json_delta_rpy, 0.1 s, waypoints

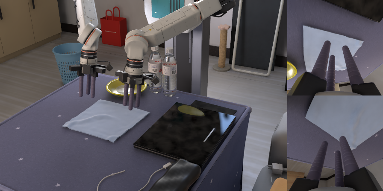R 786 -40 749, 21 -2 -98, 0 100 -2, 40. L 785 176 749, 21 -3 -98, 86 47 18, 40. Camera 1870 901 1460, -76 -46 -46, -51 86 -4

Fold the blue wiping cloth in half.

{"right": {"position": {"x": -59.9, "y": -7.2, "z": -1.3}, "rotation": {"roll": 0.7, "pitch": 11.0, "yaw": -4.5}}, "left": {"position": {"x": -60.0, "y": 7.0, "z": -1.1}, "rotation": {"roll": 1.5, "pitch": 11.0, "yaw": -11.8}}}
